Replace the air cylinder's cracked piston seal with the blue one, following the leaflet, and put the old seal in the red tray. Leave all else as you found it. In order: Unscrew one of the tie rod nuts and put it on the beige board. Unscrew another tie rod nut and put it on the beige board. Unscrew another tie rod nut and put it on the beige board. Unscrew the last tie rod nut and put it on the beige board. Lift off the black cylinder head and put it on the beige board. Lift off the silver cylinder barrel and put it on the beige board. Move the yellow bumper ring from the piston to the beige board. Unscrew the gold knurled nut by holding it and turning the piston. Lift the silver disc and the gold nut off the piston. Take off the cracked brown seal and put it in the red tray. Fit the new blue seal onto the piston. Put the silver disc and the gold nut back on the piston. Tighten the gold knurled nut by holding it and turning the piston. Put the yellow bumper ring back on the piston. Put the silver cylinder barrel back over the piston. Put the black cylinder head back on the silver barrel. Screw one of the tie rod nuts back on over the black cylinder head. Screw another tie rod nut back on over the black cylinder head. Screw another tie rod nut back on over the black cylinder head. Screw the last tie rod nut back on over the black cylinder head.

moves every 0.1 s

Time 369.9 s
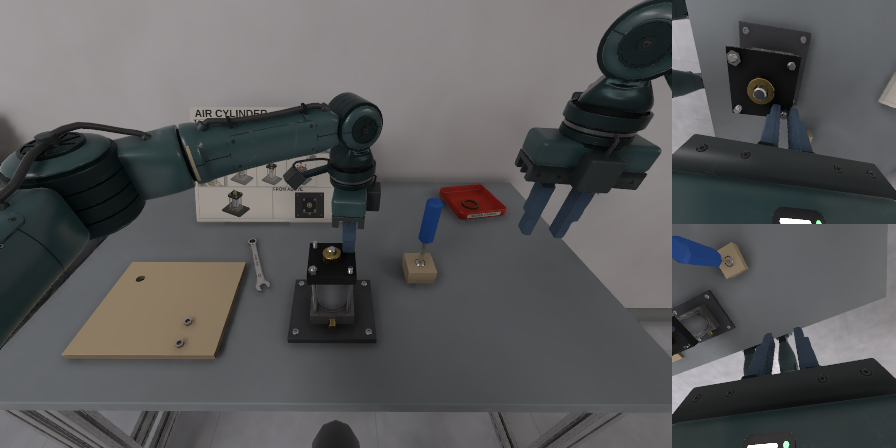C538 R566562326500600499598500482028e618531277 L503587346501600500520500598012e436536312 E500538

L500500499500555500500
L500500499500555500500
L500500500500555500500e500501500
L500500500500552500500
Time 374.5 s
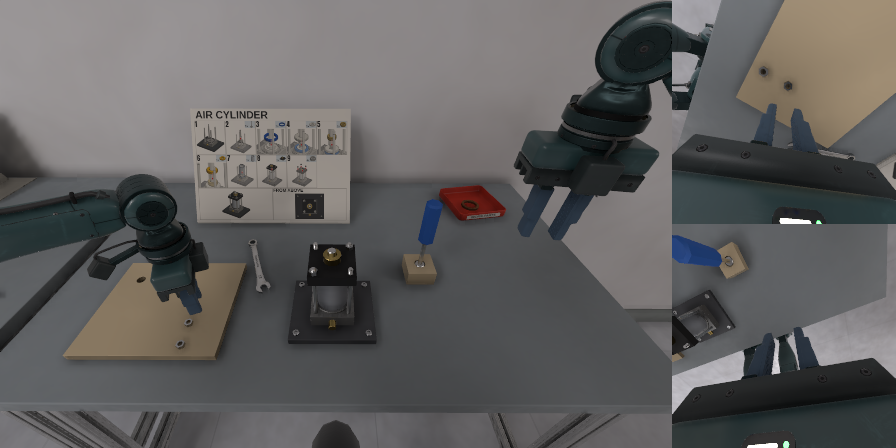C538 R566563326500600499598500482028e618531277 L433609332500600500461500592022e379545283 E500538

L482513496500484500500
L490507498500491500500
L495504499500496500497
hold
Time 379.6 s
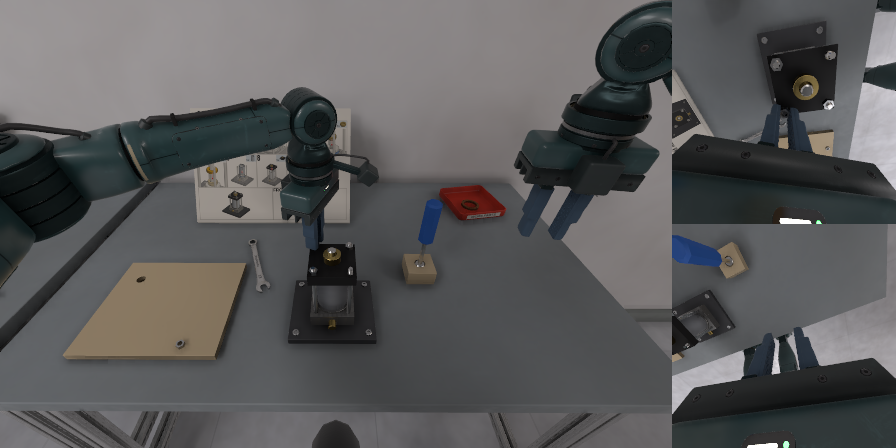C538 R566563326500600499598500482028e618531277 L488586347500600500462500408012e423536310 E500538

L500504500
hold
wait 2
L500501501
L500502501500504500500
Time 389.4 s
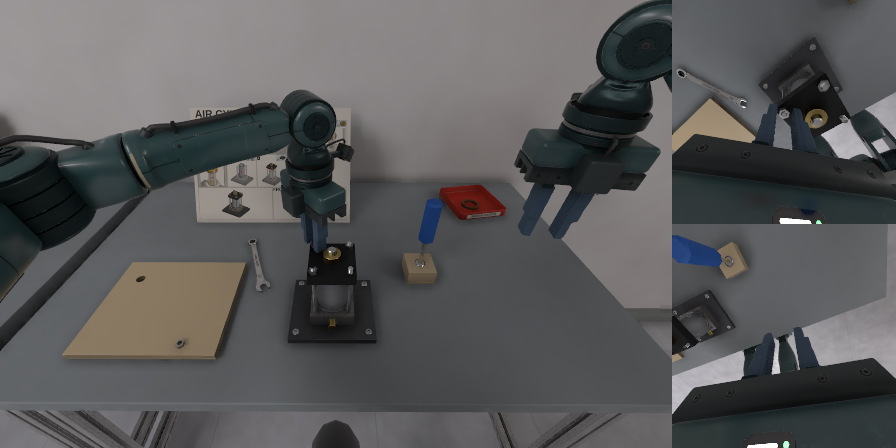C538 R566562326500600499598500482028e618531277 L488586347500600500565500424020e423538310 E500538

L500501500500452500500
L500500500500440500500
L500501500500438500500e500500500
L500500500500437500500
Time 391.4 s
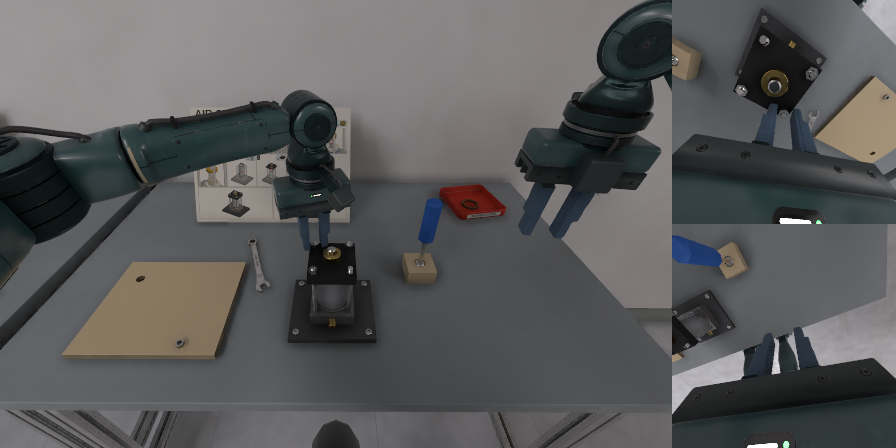C538 R566562326500600499598500482028e618531277 L488586346500600500409500458020e423536310 E500538

L501500500500439500500
L501500500500448500500e499496499
L500500500500459500500
L499499501500475500500
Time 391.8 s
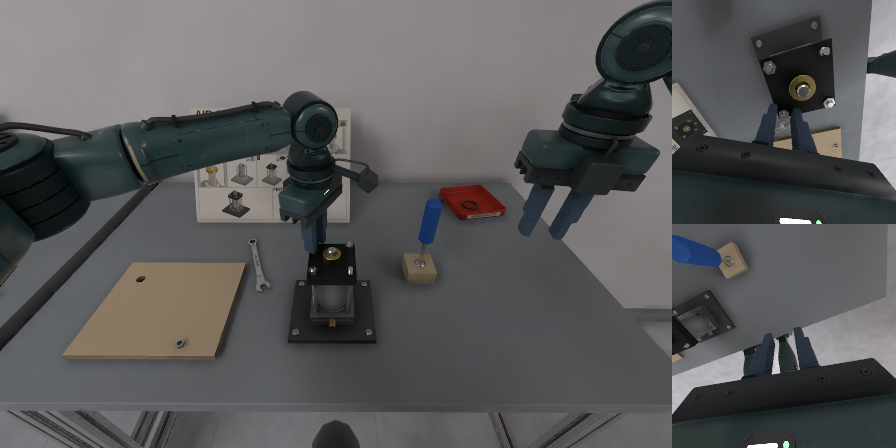C538 R566563326500600499598500482028e618531277 L488586347500600500456500410020e423535310 E500538

L499500500500488500480
hold
L500500500
L500500500500500500500
hold
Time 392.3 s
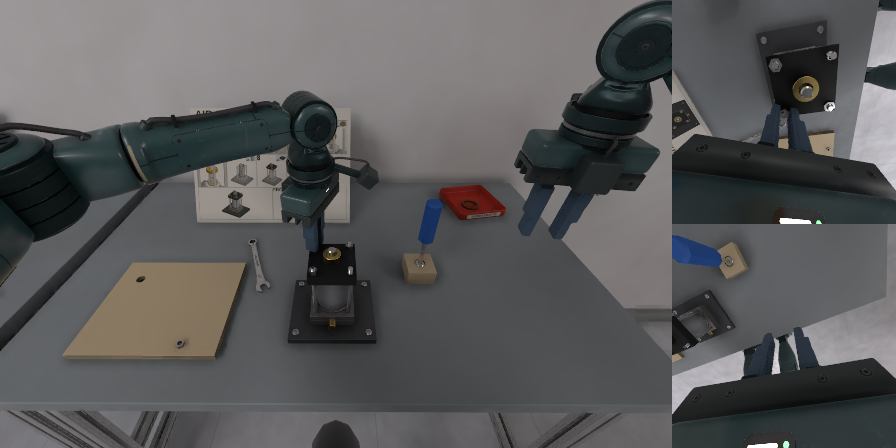C538 R566563326500600499598500482028e618531277 L488587347500600500462500408012e423535310 E500538

hold
L500500500500525500500
L501500500500550500500
L500500500500562500500e500499500
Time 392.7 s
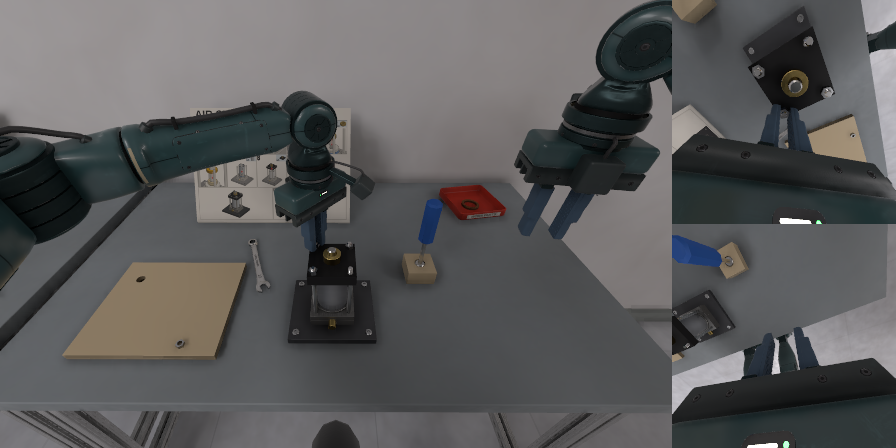C538 R566563326500600499598500482028e618531277 L488587347500600501425500434012e423536310 E500538

L500500500500562500500
L500500500500562500500
L500501500499563500500
L500501500500563500500e500500500
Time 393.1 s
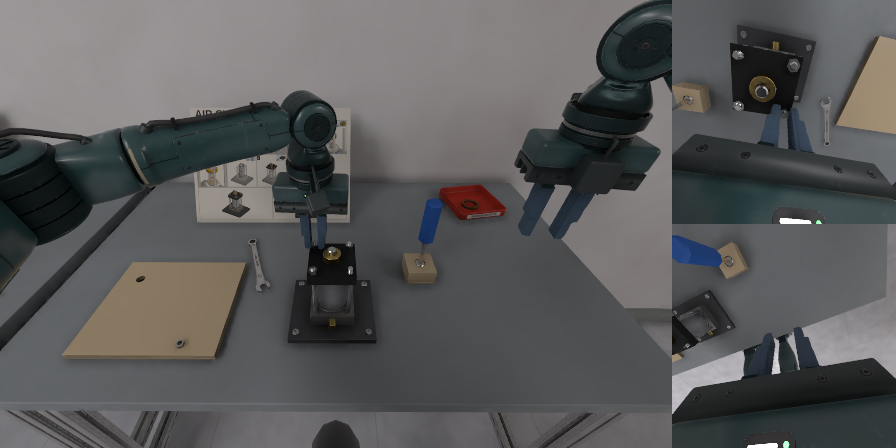C538 R566562326500600499598500482028e618531277 L488586347500600500402500518012e423537310 E500538

L500501500500562500500
L500501500500562500500
L500501501500563500500
L500501500500563500500e502500501
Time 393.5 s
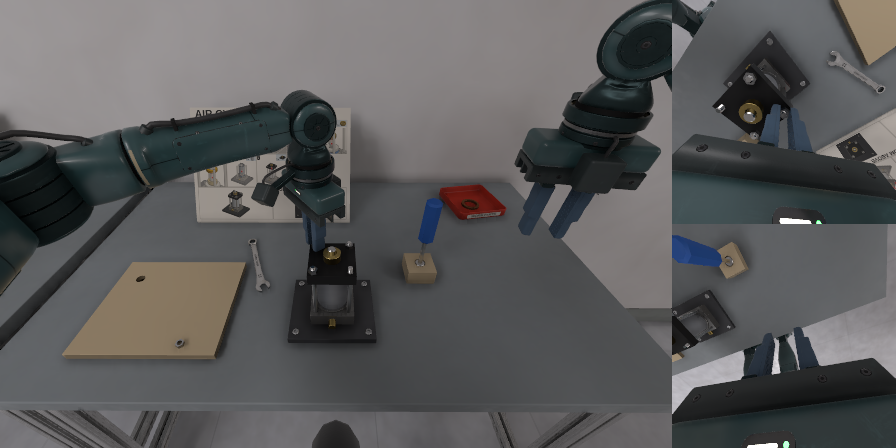C538 R566562326500600500598500482028e618531277 L488586347501600500452501588012e423537310 E500538

L500501500500563500500
L500501500500563500500
L500500500500563500500
L500500500501563500500e500498500
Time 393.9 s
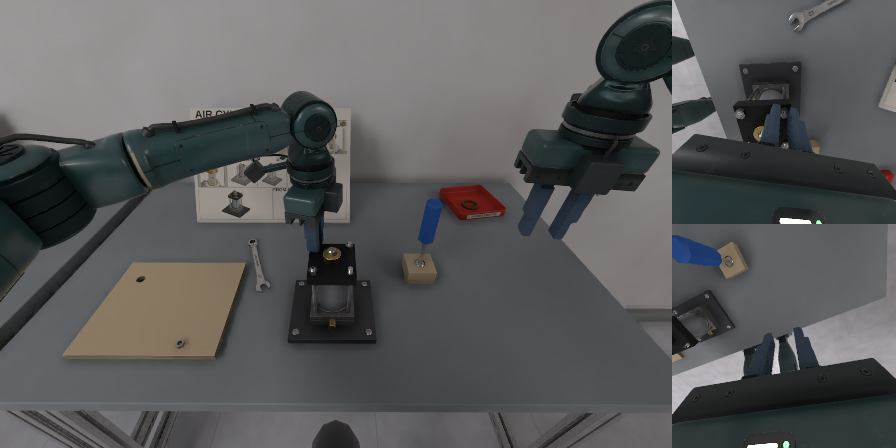C538 R566563326500600499598500482028e618531277 L488587347500600499539501592012e423538310 E500538

L500500500501563500500
L500500500500562500500
L500499500500563500500
L500499500500563500500e500499500
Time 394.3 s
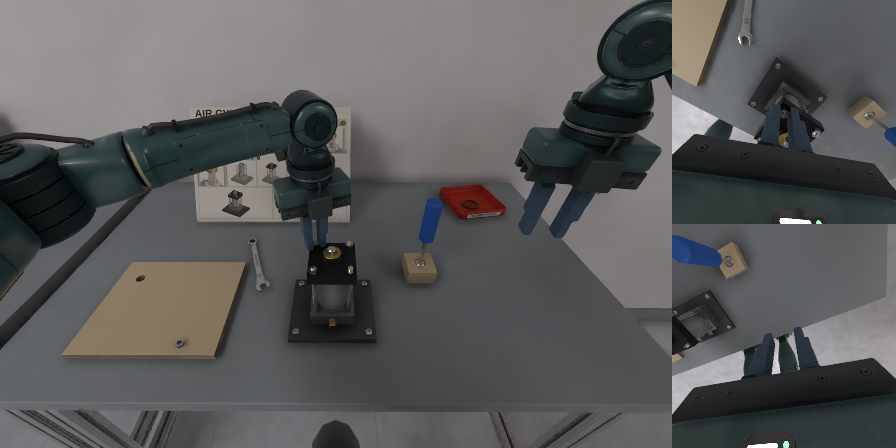C538 R566562326500600499598500482028e618531277 L488586347500600500596500527012e423538310 E500538

L500499500500563500500
L500499500500562500500
L500500500500561500500e500500500
L501500501500552500500
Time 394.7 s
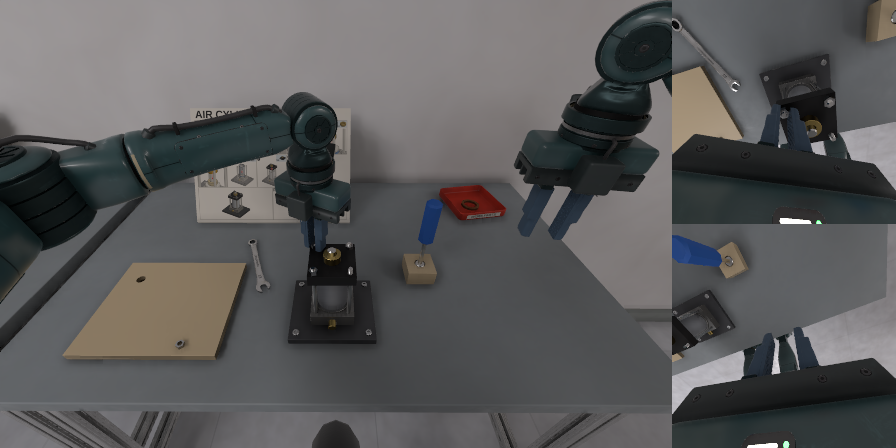C538 R566563326500600499598500482028e618531277 L488587347499600500582500443012e423538310 E500538

L501500501500540500500
L501500500500525500500
L501500500500512499514
L501500500500504499508
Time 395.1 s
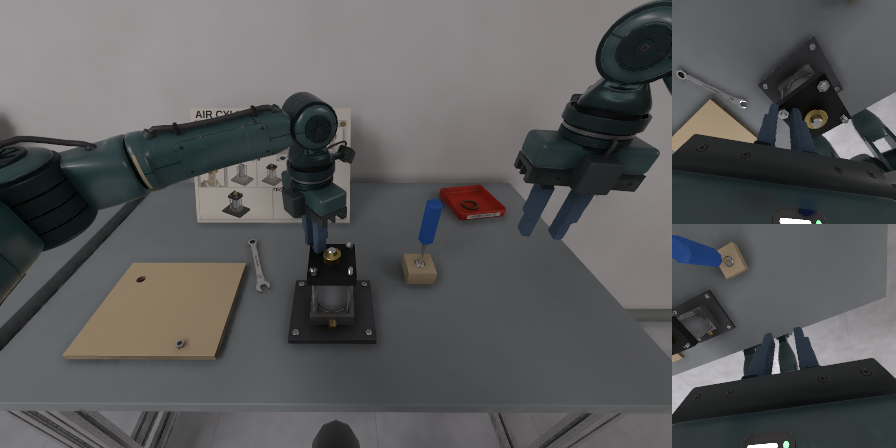C538 R566563326500600499598500482028e618531277 L489587347500600500561500421022e423539310 E500538

L500500500500501500500
hold
hold
hold
L500500500500500500504
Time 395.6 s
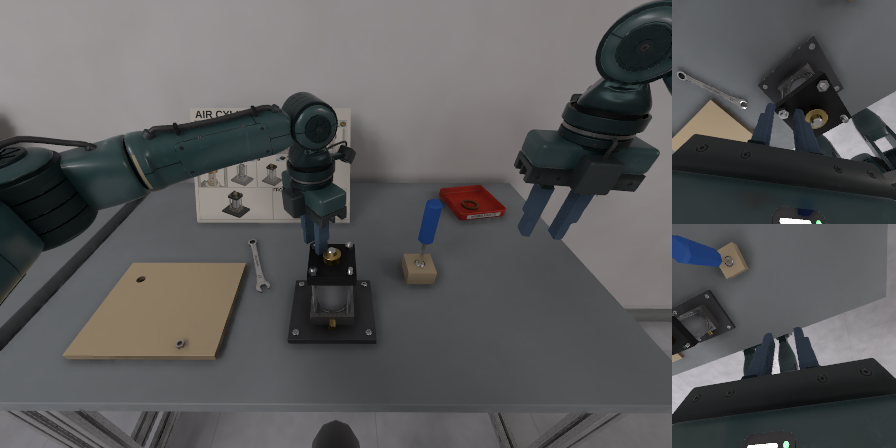C538 R566563326500600499598500482028e618531277 L488587347500600500561500420023e423539310 E500538

hold
L500500500500496500500
L500500500500475500500
L500500500500452500500e500499500
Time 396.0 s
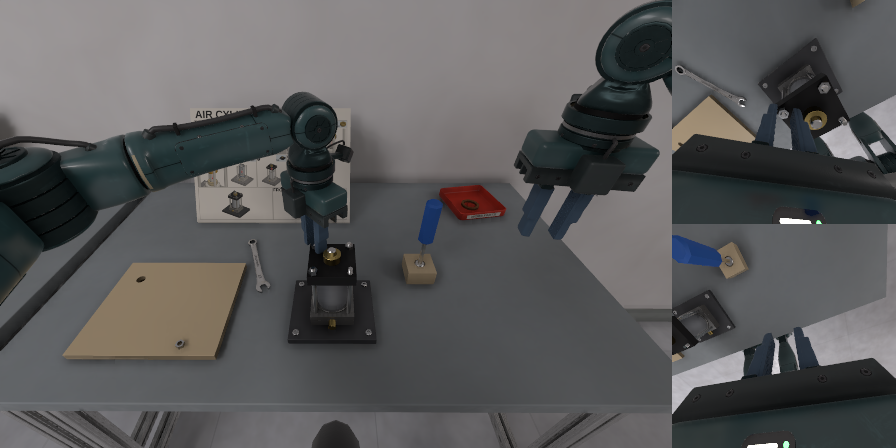C538 R566563326500600499598500482028e618531277 L488587347500600500571500429020e423539310 E500538

L500500500500440500500
L500500500500438500500e498497499
L499501500500437500500
L499501500500437500500
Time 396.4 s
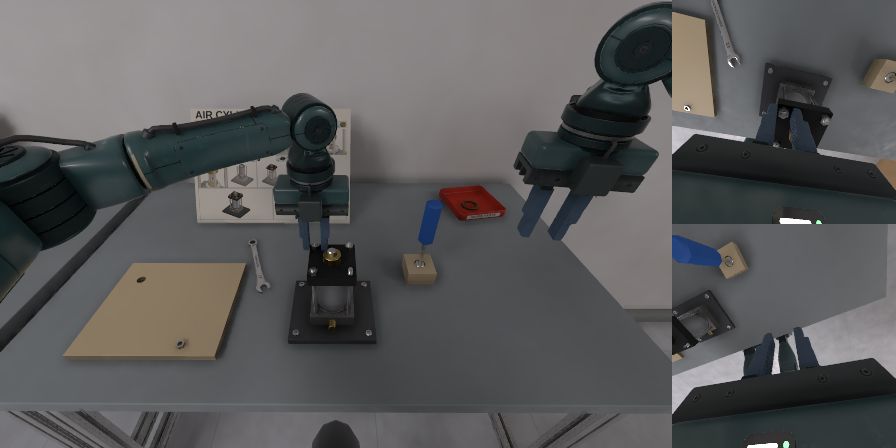C538 R566563326500600499598500482028e618531277 L488587347500600500600500509020e423538310 E500538

L500501500500437500500e500500500
L500500500500437500500
L500499500500437500500e500498500
L500500499500437500500
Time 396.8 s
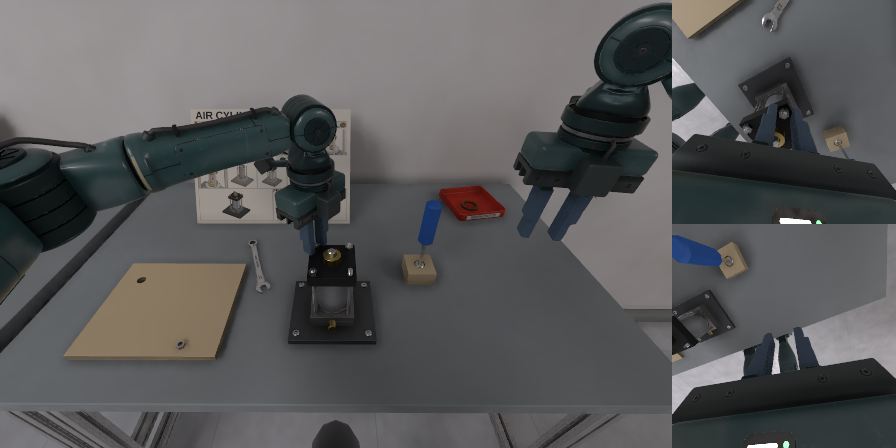C538 R566563326500600499598500482028e618531277 L488588347500600500555500583020e423539310 E500538

L500500500500437500500e501496500
L500501500500437500500
L500500500500437500500
L500499500500437500500
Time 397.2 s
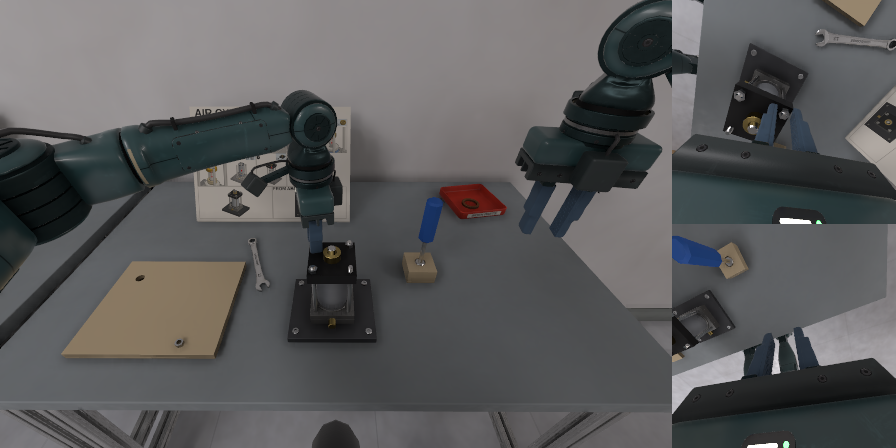C538 R566562326500600500598500482028e617531277 L488586347500600500469500595020e423537310 E500538

L499500500500438500500e500497500
L499500501500437500500
L500499501500437499500
L500500500500437499500
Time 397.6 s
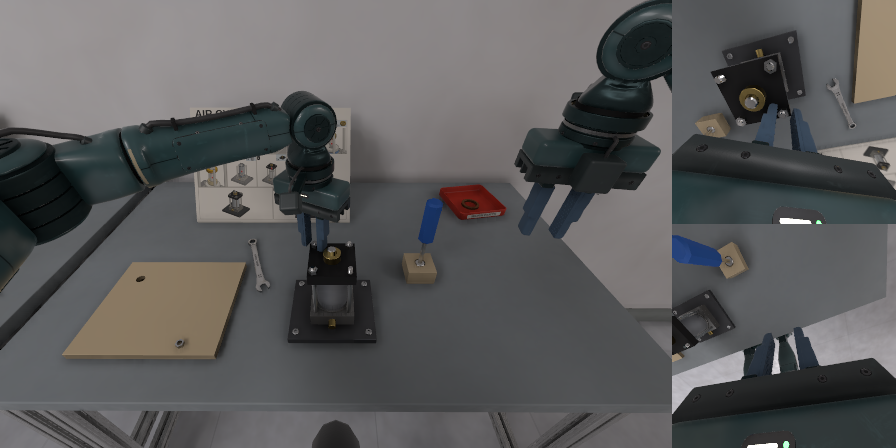C538 R566562326500600499598500482028e618531277 L488587347500600500406500535020e423537310 E500538

L500500500500438500500e500498500
L500500500500437500500
L500499500500438500500e501495500
L500501499500439500500
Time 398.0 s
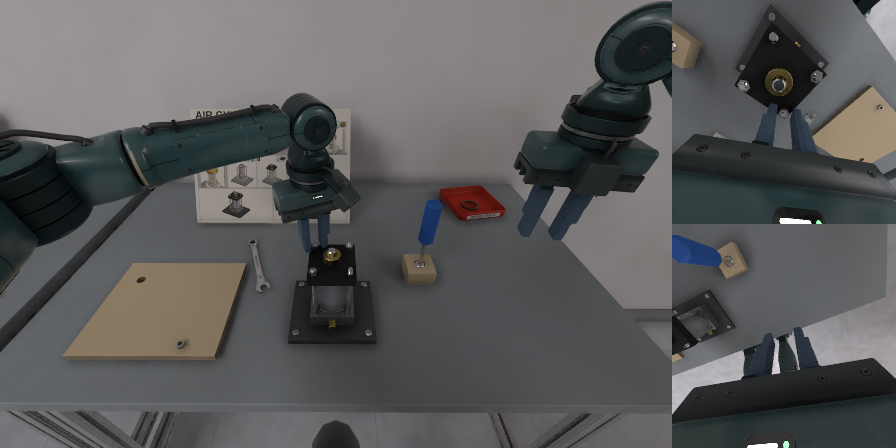C538 R566563326500600499598500482028e618531277 L488587347500600500414500449020e423536310 E500538

L500500500500448500500
L501500500500459500500
L500500500500474500500
L500501500500488500480
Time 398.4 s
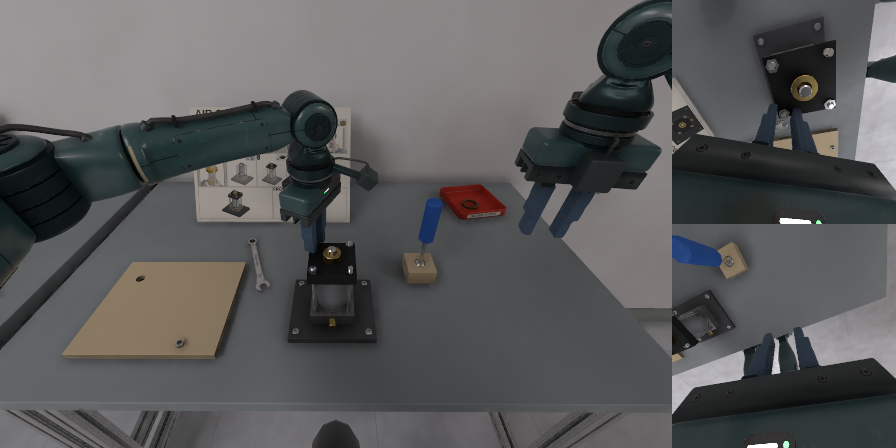C538 R566562326500600500598500482028e618531277 L488586347500600500458500409020e423536310 E500538

L500501500500496500500
hold
hold
hold
hold
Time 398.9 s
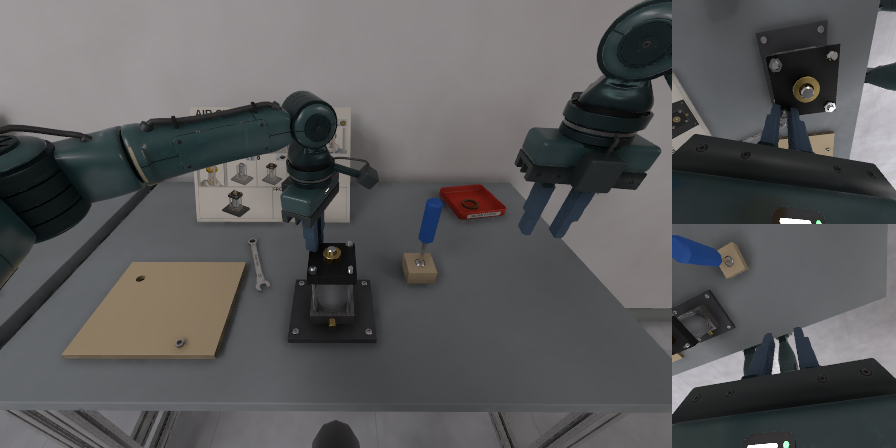C538 R566562326500600499598500482028e618531277 L488587347500600500462500408012e423536310 E500538

L500500500500525500500e500497500
L500500500500550500500
L500500500500562500500
L500500500500562500500
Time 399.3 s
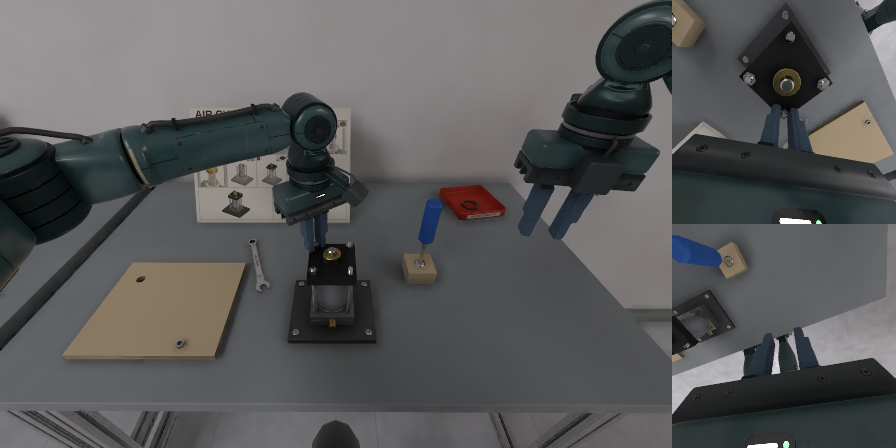C538 R566563326500600499598500482028e618531277 L488587347500600500413500451012e423536310 E500538

L500499500500563500500e500499500
L500499499500563500500
L500499499500563500500
L500499499500563500500
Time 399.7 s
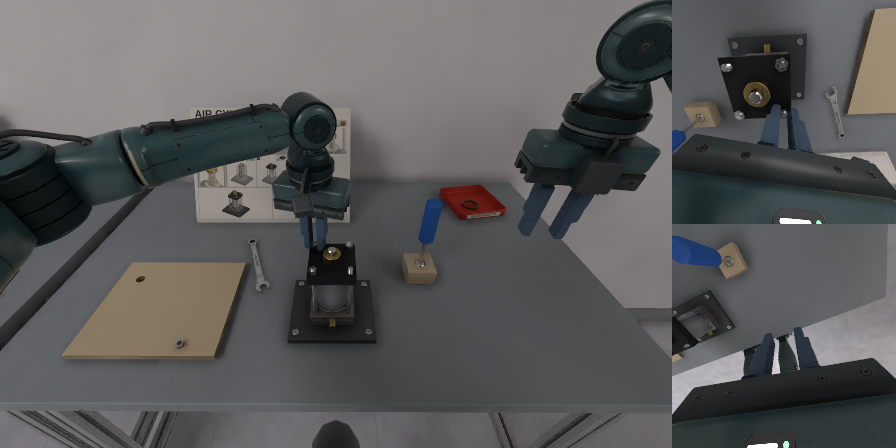C538 R566562326500600499598500482028e618531277 L488587347500600501408500538012e422537310 E500538

L500499499500562500500e500499500
L500499499500563500500
L499499499500563501500
L499500500500563501500
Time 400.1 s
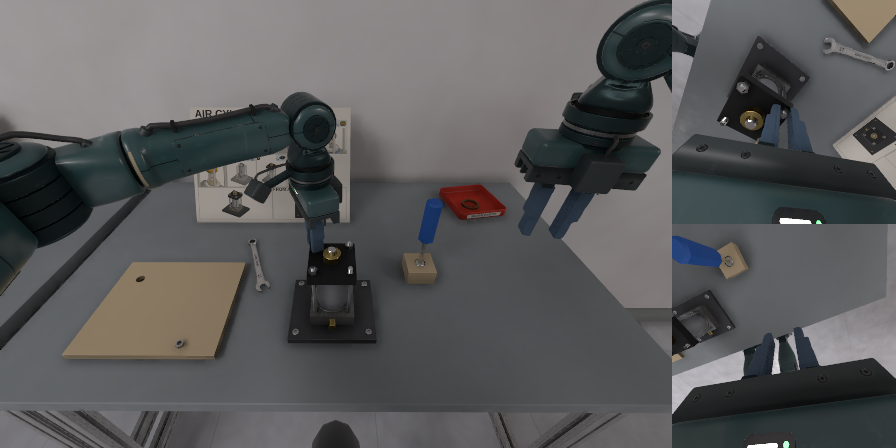C538 R566562326500600499598500482028e617531277 L488587347501600500473500596012e422537310 E500538

L499500500500562501500e501498500
L499500500500562500500
L499500500500562500500
L499500500500562501500
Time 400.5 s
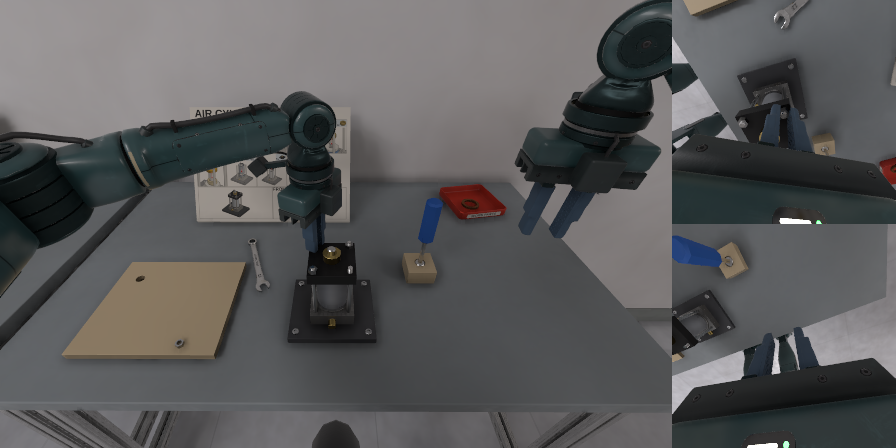C538 R566562326500600499598500482028e617531277 L488587347500600500558500581012e422538310 E500538

L499500500500563501500e501498500
L499500500500563500500
L499500500500563500500
L499499500500562500500
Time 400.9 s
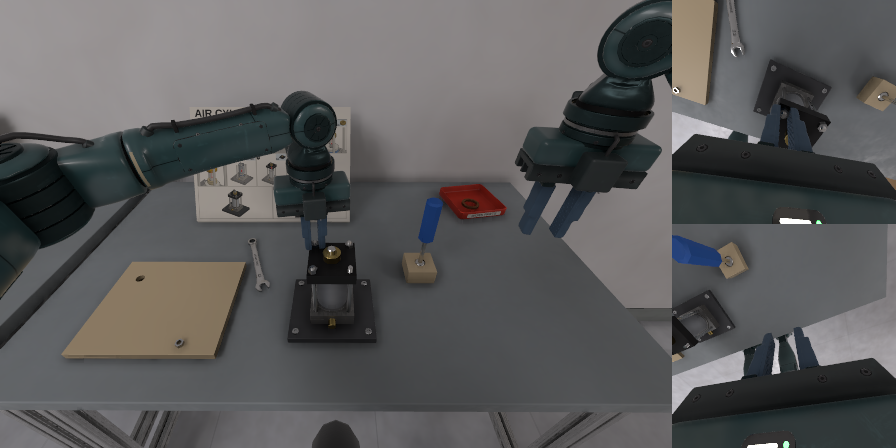C538 R566562326500600499598500482028e617531277 L488587347500600500600500505012e423538310 E500538

L499499500500562500500e500498500
L499499501500560500500
L500500501500552500500
L500500500500541500500
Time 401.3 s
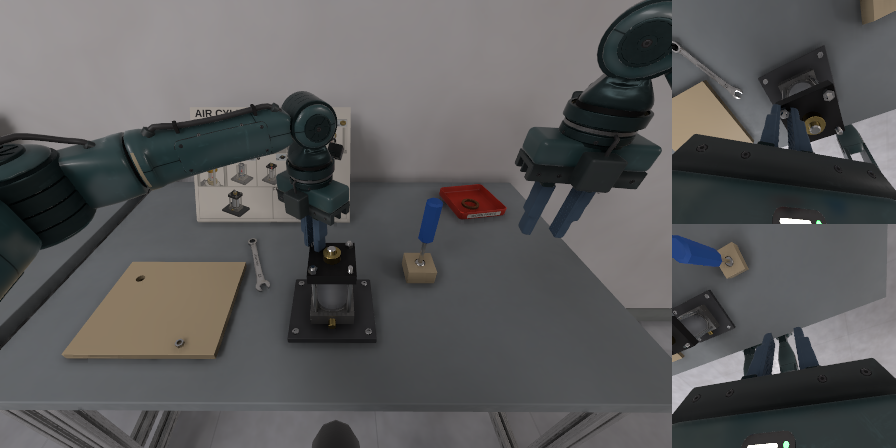C538 R566562326500600500598500482028e618531277 L488587347499600500573500432012e423538310 E500538

L500499500500525500500
L500499500500512500514
L500499500500504500508
hold
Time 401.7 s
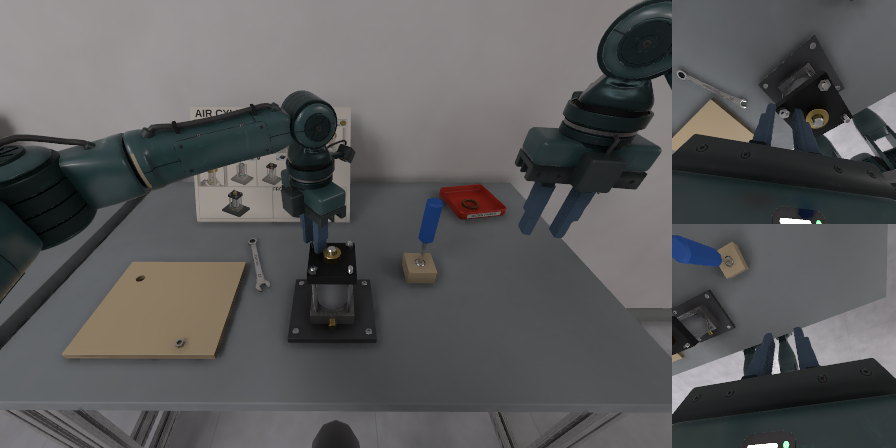C538 R566562326500600499598500482028e618531277 L488586347499600500561500420020e423538310 E500538

hold
L500500500500496500500
L500500500500475500500e500496500
L501500500500452500500
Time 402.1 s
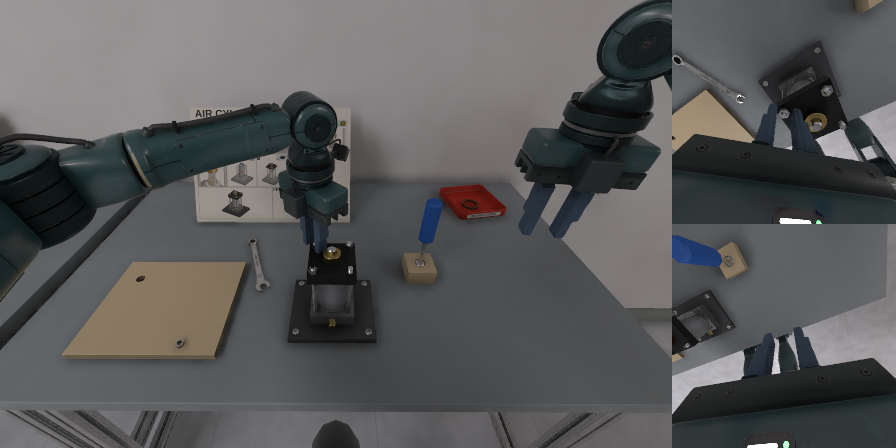C538 R566562326500600499598500482028e618531277 L488587347499600500577500437020e423538310 E500538

L501500500500440500500
L500501500500438500500
L500500500501437500500e500497500
L500500500500437500500
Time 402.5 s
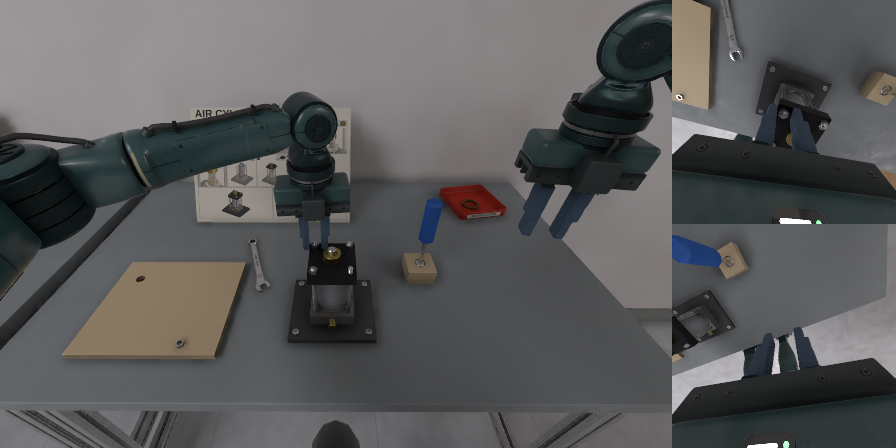C538 R566562326500600499598500482028e618531277 L488586347500600500598500520020e423538310 E500538

L500500500500438500500
L500500501500437500500
L500500500500437500500e500497500
L500500500500437500500
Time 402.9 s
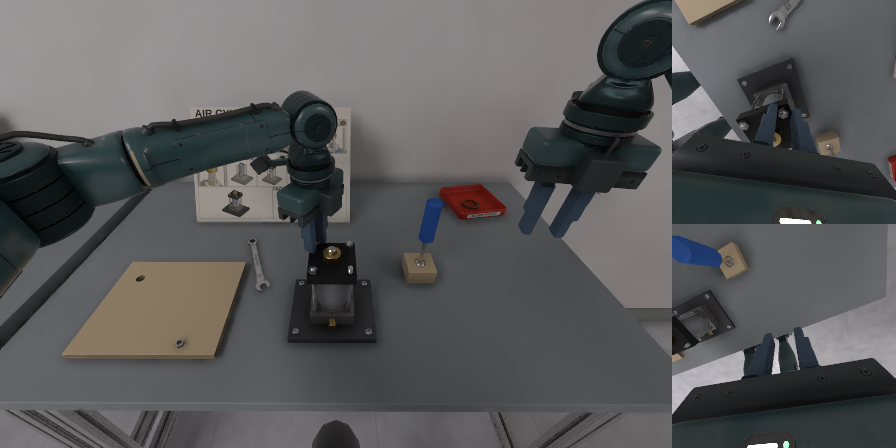C538 R565562326500600499598500482028e618531277 L488587347500600500545500589020e423538310 E500538

L499500500500438500500
L499500500500437500500
L499500500500437500500e500497500
L500500499500437500500
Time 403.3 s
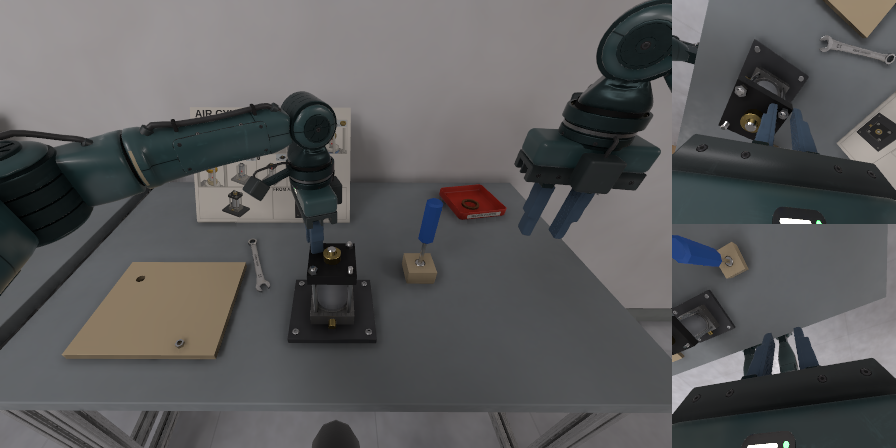C538 R566562326500600499598500482028e618531277 L488587347500600500458500591020e423537310 E500538

L501500499500438500500
L501500499500438500500
L501501500500437500500e501497500
L500500500500437500500
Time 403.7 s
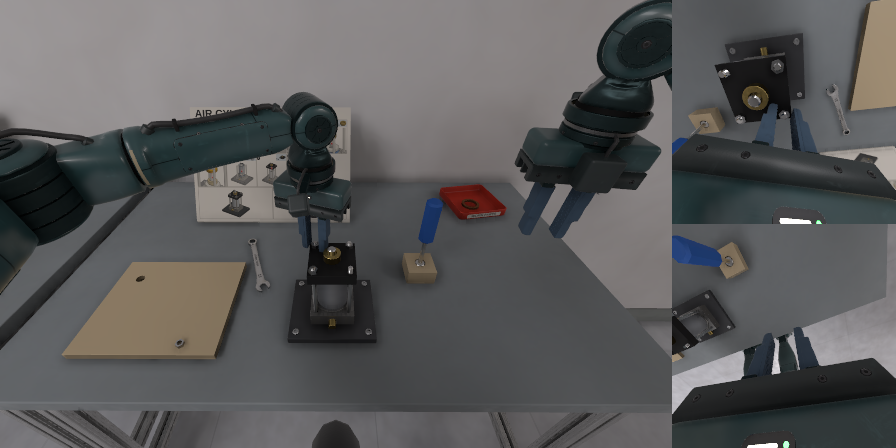C538 R566562326500600499598500482028e618531277 L488587346500600500403500524020e423537310 E500538

L500500501500437500500
L500500500500437500500
L500500500500437500500e500499500
L500500500500439500500
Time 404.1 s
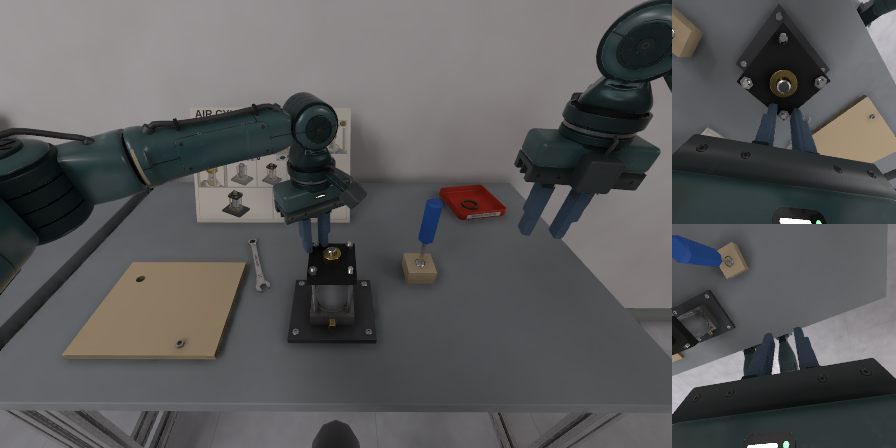C538 R566562326500600499598500482028e618531277 L488587346500600500420500439020e423537310 E500538

L500500500501447500500
L499501500501459500500e497498499
L499500500500475500500
L499499501500488500480
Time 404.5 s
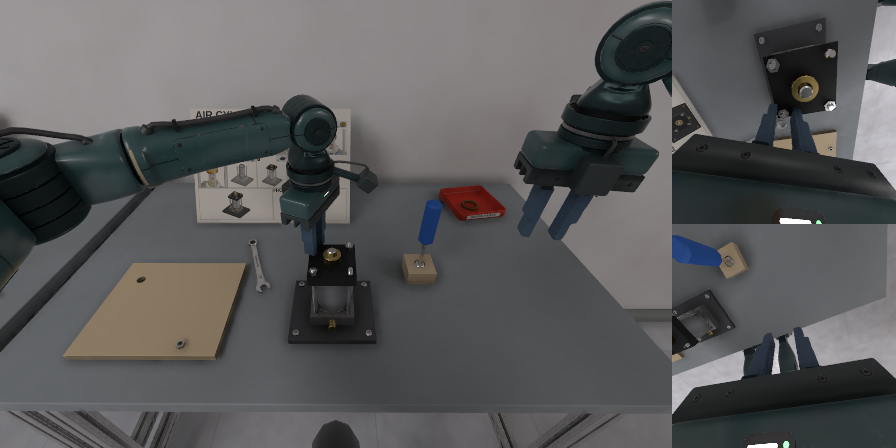C538 R566563326500600499598500482028e618531277 L488588347500600500460500408020e423536310 E500538

hold
hold
hold
hold
hold
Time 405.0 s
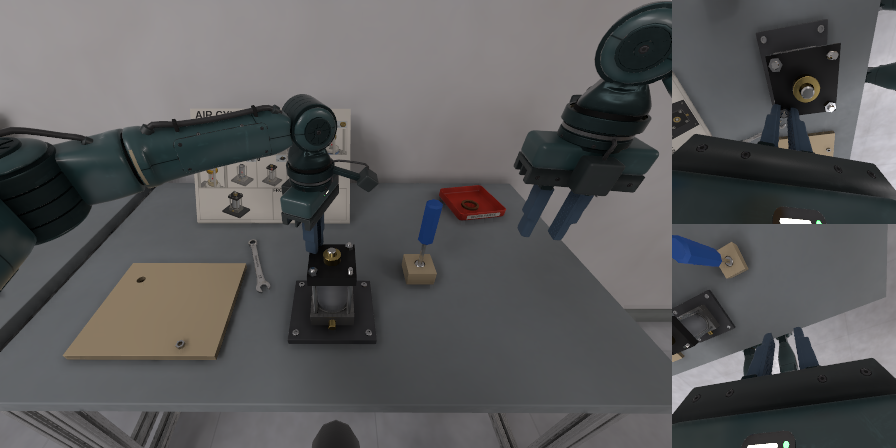C538 R566563326500600499598500482028e618531277 L488588347499600500461500408012e423536310 E500538

L500500500500522500500
L501500500500544500500
L500500500500554500500e500500500
L500500499500555500500
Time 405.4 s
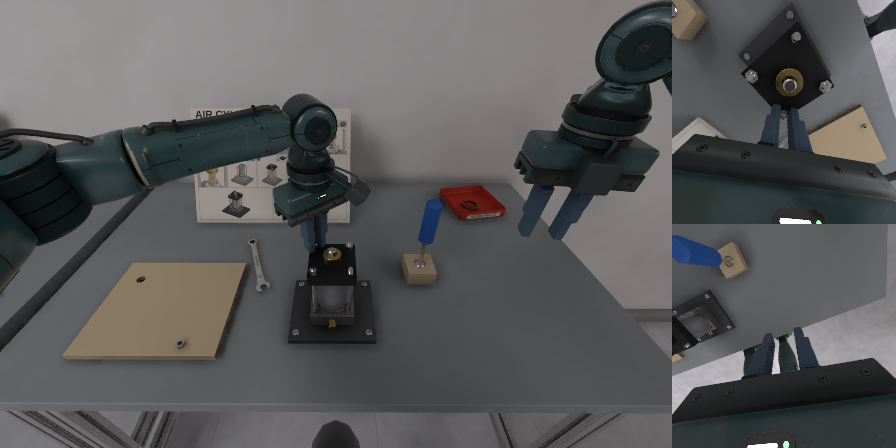C538 R566563326500600499598500482028e618531277 L488587347500600501417500445012e423536310 E500538

L500500499499554500500
L500500499499555500500
L500500499499555500500e500501500
L500500499500555500500
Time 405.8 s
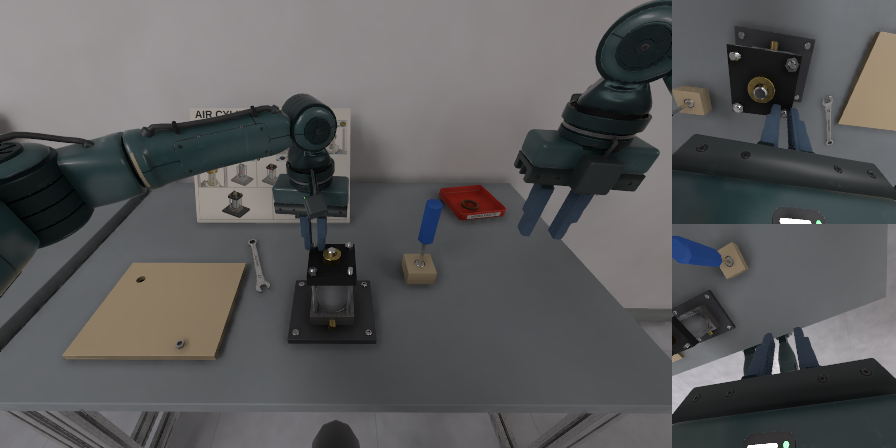C538 R565563326500600499598500482028e618531277 L488588347500600500402500520012e423538310 E500538

L500500499500555500500
L500501500500555500500e502500501
L500501500500554500500
L499500500500554500500
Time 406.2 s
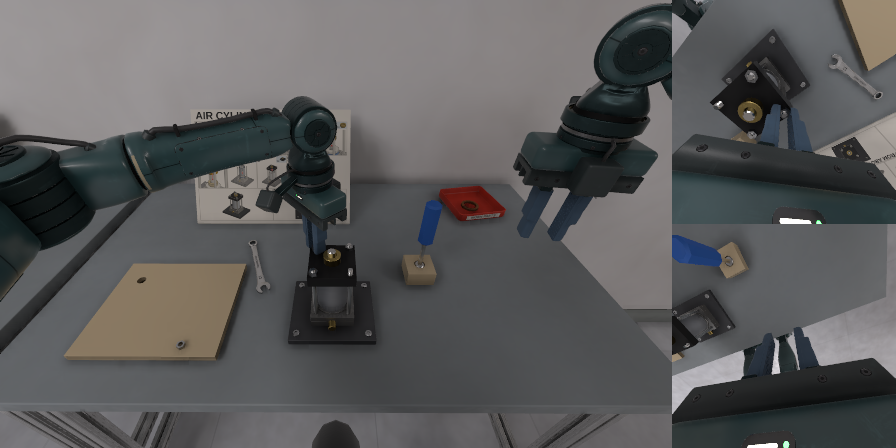C538 R566563326500600499598500482028e618531277 L488588347501600500444500583012e423538310 E500538

L499500500500554501500
L499500500500555501500e501499500
L499500501500555501500
L499500501500555500500
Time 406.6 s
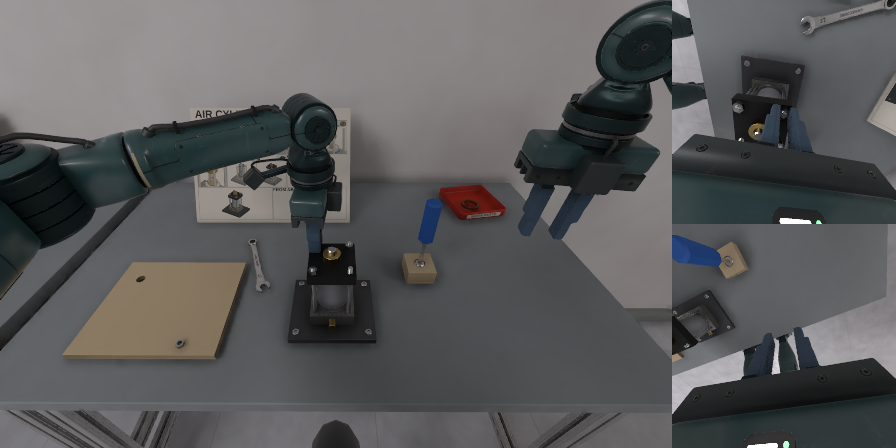C538 R566562326500600500598500482028e618531277 L488587347500600500520500598012e423538310 E500538

L499500501500555500500
L498500501500555500500e500497500
L499500501501555500500
L499500501501552500500
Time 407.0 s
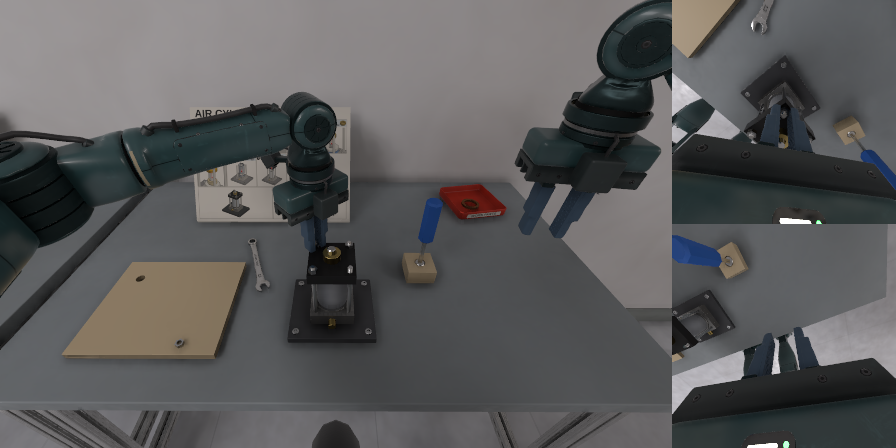C538 R566562326500600500598500482028e617531277 L488587347500600499583500555012e423537310 E500538

L499500501501542500500
L499500501500529500500
L499500501500522500500
L499500501501521500500
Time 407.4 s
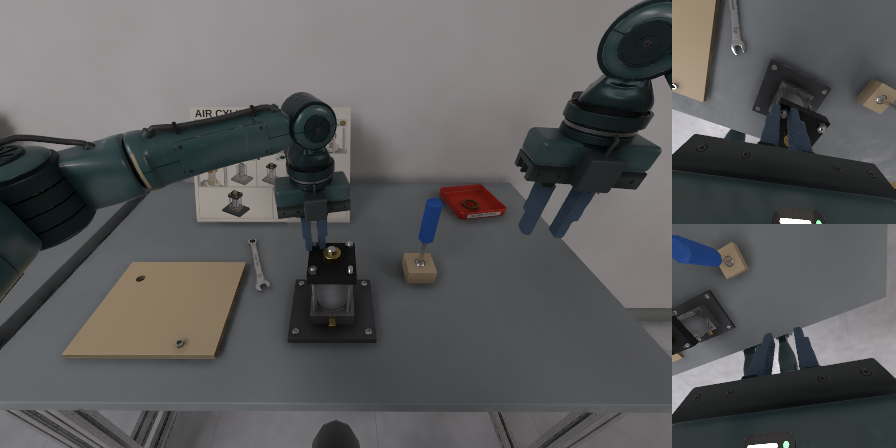C538 R566562326500600500598500482028e617531277 L488587347500600499599500516012e423538310 E500538

L499500501501521500500
L499500501500522500500e500497500
L499500501500521500500
L499500501500521500500
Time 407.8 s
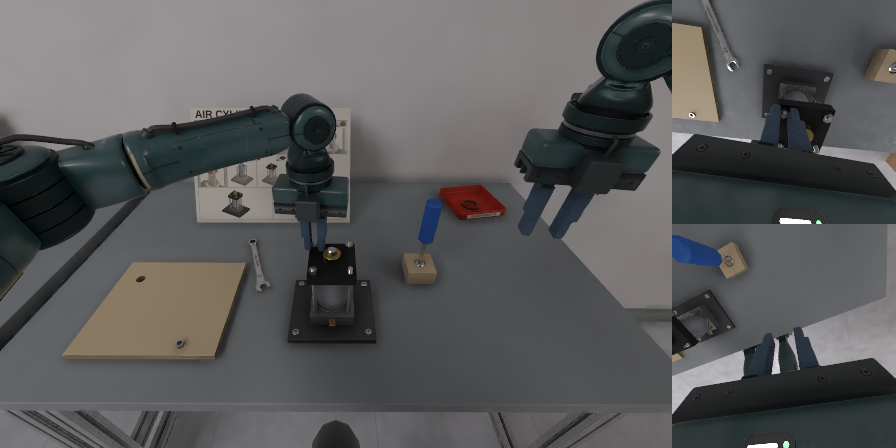C538 R565562326500600499598500482028e618531277 L488587347500600499599500486012e423538310 E500538

L499500501501521500500
L499500501501521500500
L499500501500517500500
L500500500500496500500
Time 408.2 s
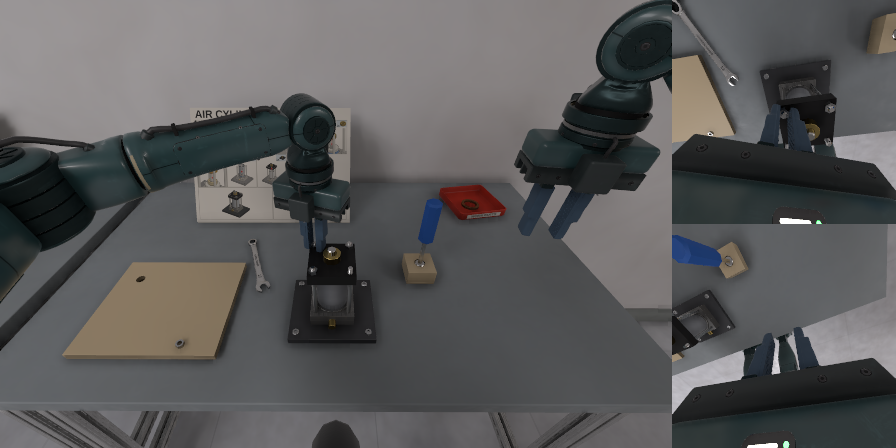C538 R566562326500600499598500482028e618531277 L488587347500600499593500463012e422539310 E500538

hold
hold
hold
hold
L500500500500499500515
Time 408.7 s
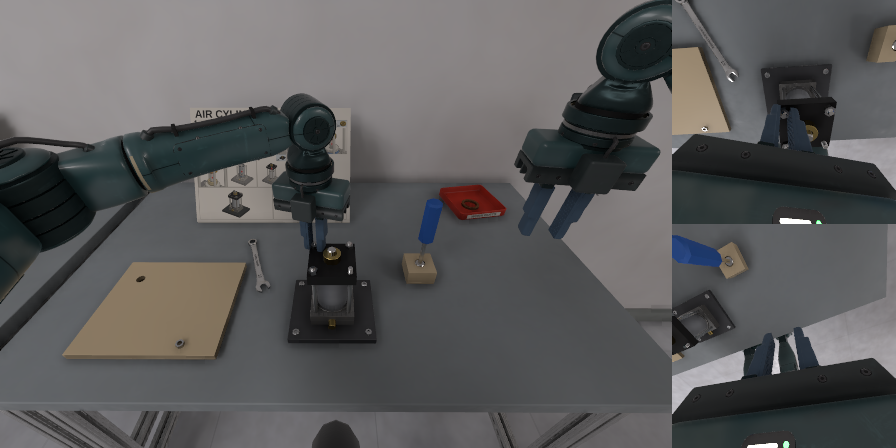C538 R566562326500600499598500482028e618531277 L488587347500600500596500470012e422539310 E500538

L500500500500499500509
hold
hold
L500498500
L499488500500499500500
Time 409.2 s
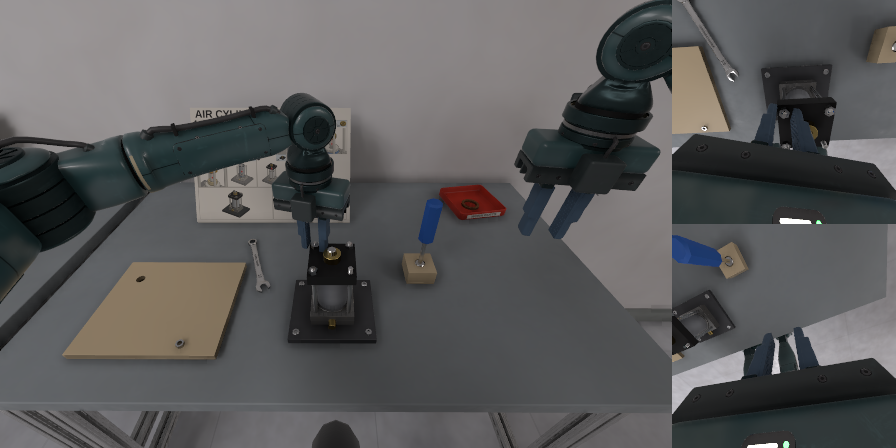C538 R566562326500600499598500482028e618531277 L488587347500600500596500471021e422539310 E500538

L495480499500495500500
L482482495500483500500
L469490489500470500500e470494491
L458499486500460500500e460496486
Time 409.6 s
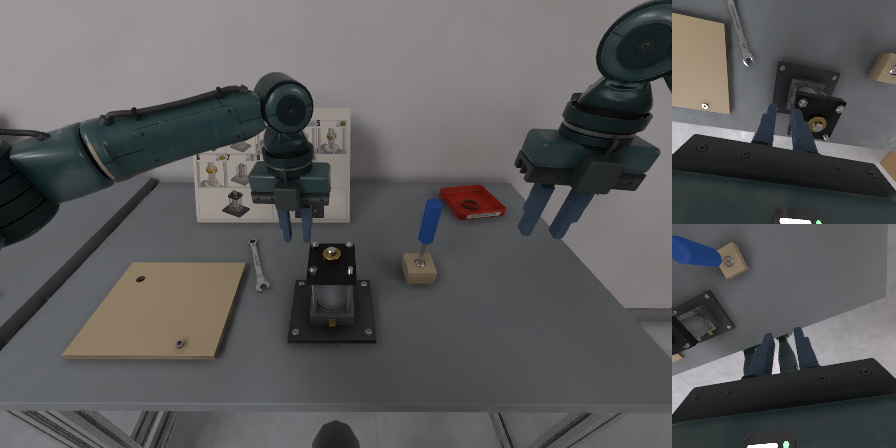C538 R566562326500600499598500482028e618531277 L479580344500600501600500501021e416536308 E500538

L455507484500454500500
L457517482499451500500
L461524482499451500504
L463528481499451500500
